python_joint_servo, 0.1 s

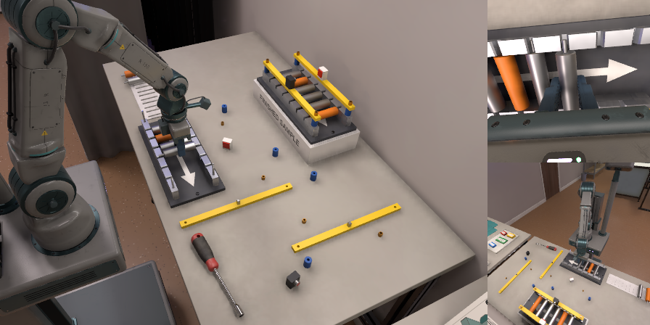R joints -14 14 5 130 -1 36 20, 403 121 56, -1 1 -100, 1 -100 -1, 25. Torso joints 480. Base. Camera 234 -697 843, 29 63 -72, 91 -41 1
arm.servo_j([-0.251, 0.242, 0.093, 2.271, -0.024, 0.634, 0.349])
arm.gripper.move(0.025)
torso.move(0.480)
base.move(0.000, 0.000, 0.000)

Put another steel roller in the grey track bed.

arm.servo_j([-0.260, 0.273, 0.088, 2.282, -0.035, 0.588, 0.366])
arm.gripper.move(0.000)
